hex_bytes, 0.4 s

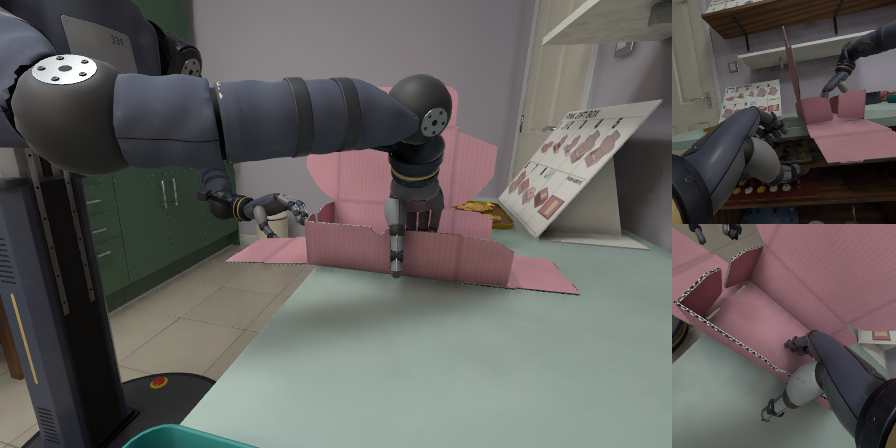R 98 186 468, -2 99 -13, 27 13 95, 96, tips 15 -12 123, 21 104 125, 4 107 125, -13 107 122, -28 105 102. L -104 218 720, 59 53 -61, -71 70 -7, 52, tips 15 -13 125, 21 -81 125, 4 -80 125, -12 -80 122, -28 -83 109. Base. Camera 1011, 0 27 96, 100 -1 0

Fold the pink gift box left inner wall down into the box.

80080080080080080000080080080080080080080080080080080080080080080079592485F9D065C9C474C800800800800800800800800800800800800800800800800800800
